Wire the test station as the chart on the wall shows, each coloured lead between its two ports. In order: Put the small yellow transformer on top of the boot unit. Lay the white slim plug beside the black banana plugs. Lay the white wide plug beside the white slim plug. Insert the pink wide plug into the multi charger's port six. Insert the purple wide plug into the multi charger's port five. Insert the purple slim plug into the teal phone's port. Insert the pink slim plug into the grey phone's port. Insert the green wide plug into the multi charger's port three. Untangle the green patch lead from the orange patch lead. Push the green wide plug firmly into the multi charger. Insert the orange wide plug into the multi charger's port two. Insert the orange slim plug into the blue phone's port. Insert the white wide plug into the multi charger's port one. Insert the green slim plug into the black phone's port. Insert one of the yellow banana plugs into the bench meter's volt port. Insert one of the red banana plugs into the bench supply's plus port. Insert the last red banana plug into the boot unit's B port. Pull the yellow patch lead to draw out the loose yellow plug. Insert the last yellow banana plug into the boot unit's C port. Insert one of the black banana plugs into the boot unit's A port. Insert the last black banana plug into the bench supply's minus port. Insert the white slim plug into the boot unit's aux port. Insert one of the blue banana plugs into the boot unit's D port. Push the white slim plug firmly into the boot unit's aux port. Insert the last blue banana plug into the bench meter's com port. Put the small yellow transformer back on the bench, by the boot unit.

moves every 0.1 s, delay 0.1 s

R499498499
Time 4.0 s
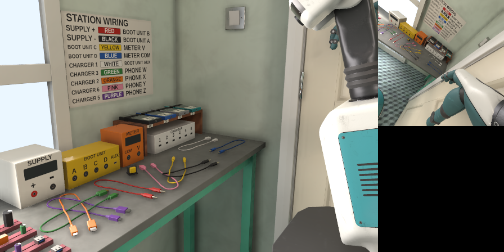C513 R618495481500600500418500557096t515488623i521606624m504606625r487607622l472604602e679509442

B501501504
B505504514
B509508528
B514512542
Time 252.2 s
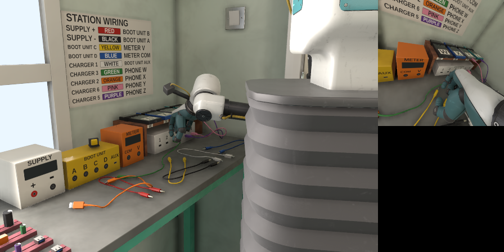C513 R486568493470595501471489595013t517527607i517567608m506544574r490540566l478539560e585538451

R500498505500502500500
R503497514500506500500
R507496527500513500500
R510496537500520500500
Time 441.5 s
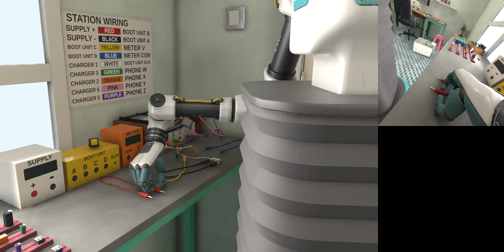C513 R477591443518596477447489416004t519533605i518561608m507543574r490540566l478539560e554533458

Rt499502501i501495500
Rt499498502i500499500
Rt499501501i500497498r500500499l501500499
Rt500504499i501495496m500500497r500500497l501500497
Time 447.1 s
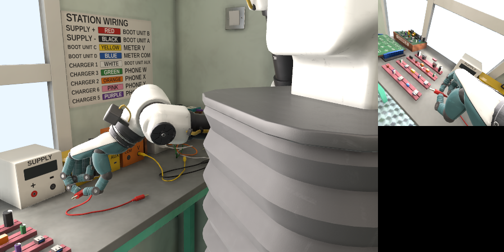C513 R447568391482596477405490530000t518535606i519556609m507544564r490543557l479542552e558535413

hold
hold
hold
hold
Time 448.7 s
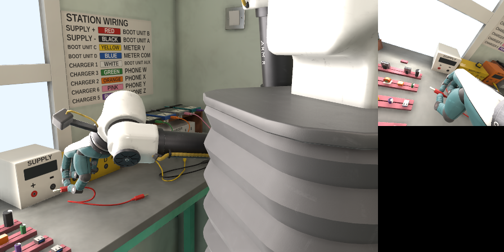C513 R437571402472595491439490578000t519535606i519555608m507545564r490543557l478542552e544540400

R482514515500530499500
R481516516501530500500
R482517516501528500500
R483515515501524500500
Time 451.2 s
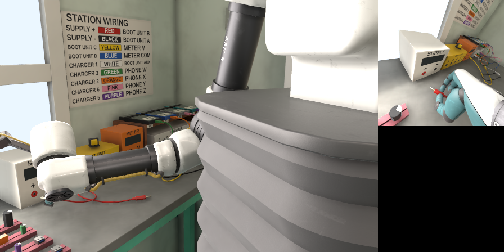C513 R424583415473596511502490599000t519535606i519555609m507545564r490542557l478542552e515539400

R518499536500505500500 B507512524
R519498537500506500500 B507513524
R518498536500506500500 B507512523
R518498535500505500500 B507512523
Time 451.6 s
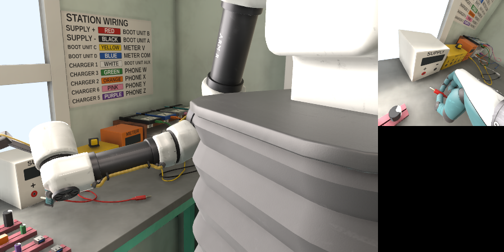C513 R424583415473596511502490599000t519535606i519555609m507545564r490542557l478542552e514535407

R517498534500505500500 B507512523
R516498533500505499500 B507512522
R515498530500505499500 B506511520
R514498527501504500500 B506509518
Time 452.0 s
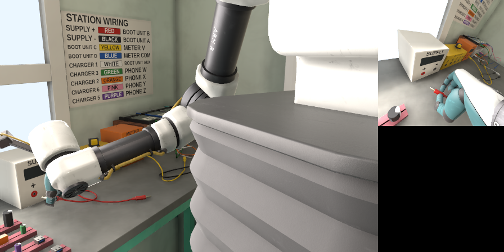C513 R424583415473596510503490599000t519535606i519555609m507545564r490542557l478542552e511527413

R513499525500503500500 B505508517
R511499523500503500500 B504508515
R509498519500503500500 B504507513
R508498514 B503505510
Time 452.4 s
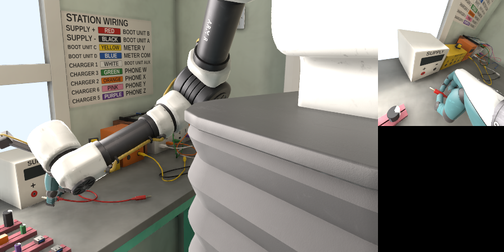C513 R424583415473596511502490599000t519535606i519555609m507545564r490542557l478542552e507518418

R506499510500502499500 B502504507
R503499507 B502503505
R502498503500501500500
R500498500
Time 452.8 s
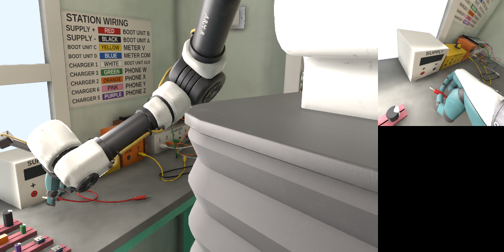C513 R425583415473596510503490599000t519535606i519555609m507545564r490542557l478542552e504513419

hold
hold
hold
hold
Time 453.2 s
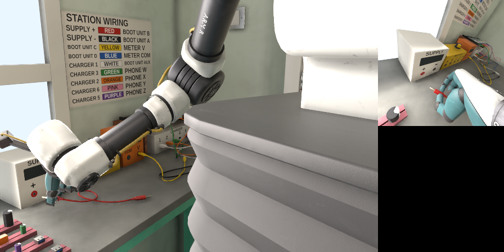C513 R424583415473596511503490599000t519535606i519555609m507545564r490542557l478542552e504513419

R498498499500503499500
R496499501500506499500
R493499502499511498500
R491499503499516498500
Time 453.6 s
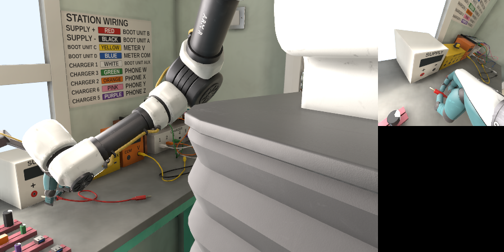C513 R424583416474596512508490599000t519535606i519555609m507545564r490542557l478542552e503514418

R490499503499519497500
R491499503499520497500
R491500503498521497500
R491500503498521497500
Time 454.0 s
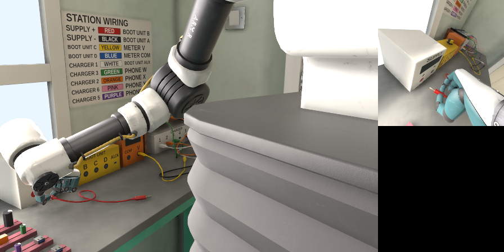C513 R420583417481597516532491594000t519535606i519555609m507545564r490542557l478542552e496518412

R490500503498519497500
R491500503498516497500
R492501503499510499500
R494502503
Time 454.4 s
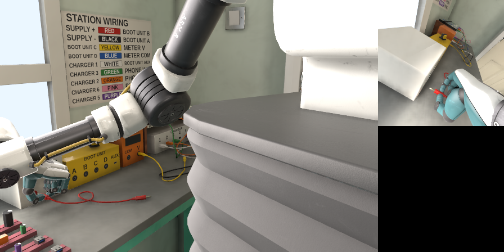C513 R417584419489598516554492584000t519535606i519555609m507545564r490542557l478542552e487520404

R497501502500501500500
R499499500
hold
hold
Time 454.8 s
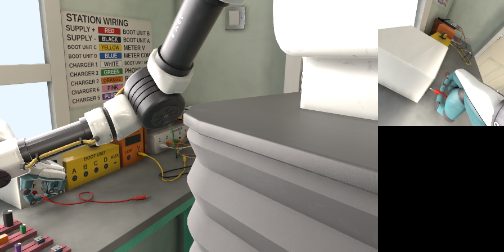C513 R415585420489598516555492583000t519535606i519555609m507545564r490542557l478542552e484521401

hold
R498499501
R496499503501500501500
R496499504
R496498503
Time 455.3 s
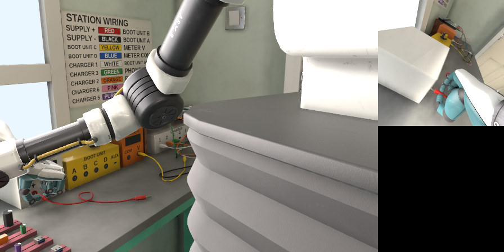C513 R414585420489598517555492583000t519535606i519555609m507545564r490542557l478542552e483521401

R495498503500502500500
R494498503500503500500
hold
Rt501506497
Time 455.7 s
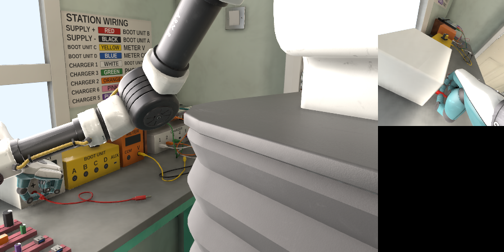C513 R412585422489598517557492582000t518535606i519555609m507545564r490542557l478542552e481521399

R499498500t501507497i501495498
Rt501508496i501494497r500501499l501500499
Ri501493497m500500499
R498498500t501512493i502489494
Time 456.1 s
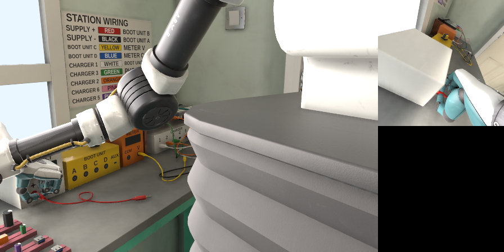C513 R412585422489598517557492581000t518535606i518555609m507545564r490543557l478542551e481521399

R496498502500501500500t502515491i503487492
R494498503i503486492
R494498504500502500500
R492497504t503515491
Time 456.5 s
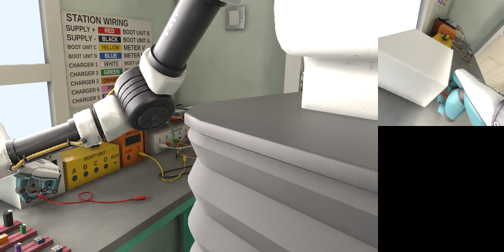C513 R411586422490598517558492581000t517536605i519555609m507545563r490543556l479542551e480521398

R491497505
R491497505
hold
R495497503501500501500
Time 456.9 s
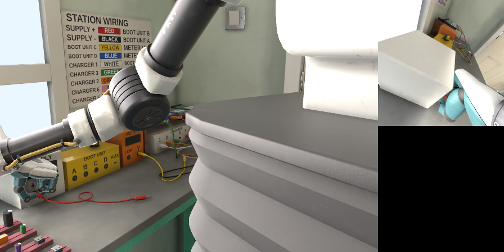C513 R410585423490598517560492580000t515536605i519555609m507545563r490543556l479542551e477521396

hold
hold
R498497501500500500500t504512494i502490495
R499497500t502504498i501496498
R500497500t500499500i500501500
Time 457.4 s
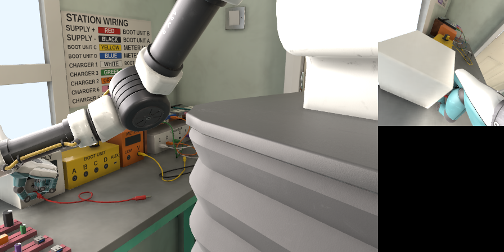C513 R409585423490598517560492580000t515536605i519555609m507545563r490543556l479542551e477521396

R500496499t500496501i500503500
R501491498t500495501i499505500
R504486496t501498500m500499503r500499502l500499501
R508483495501496501500t501495500i499507499m500499505r500498503l500500503
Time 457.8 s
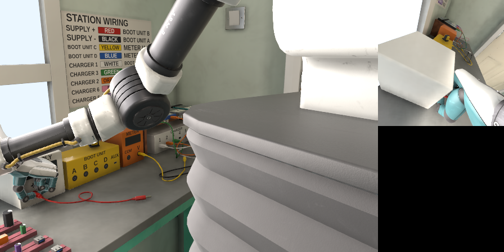C513 R409585423490598517560492580005t515532606i518558609m507545563r490543556l479542551e478520397

R512483493502490502500t501497500m500500506r500497504l500499503
R518481489503482503500t501498500m500500506r500499506l500498506
R523480484503476504500t501500500m500500506r500499505
R526481478503472504500r500500504l500500503
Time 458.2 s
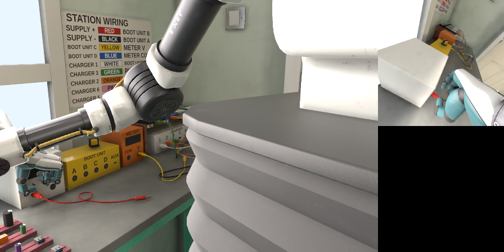C513 R413578421485597518550492586011t516529606i517565608m507544569r490540561l478540555e485517407

R525484475502470503500l501500502
R522488474501468502500m500500501r500500502
R518491475501468501500
R513495477501471500500l500500501
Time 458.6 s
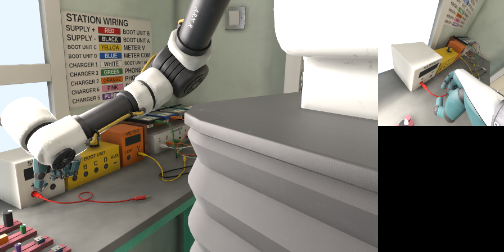C513 R422572413474596513513490599011t517529606i517565608m507544573r490540565l479539559e497507422

R509497481501476500500
R505498487500482500500
R502498491500488500500
R500499495500494500500
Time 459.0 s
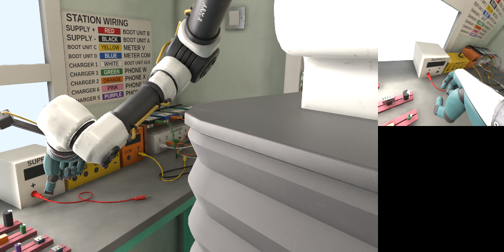C513 R427571405471596505480489597011t517529606i517566608m507544574r490540566l479539560e502500428

R500499497
hold
hold
hold
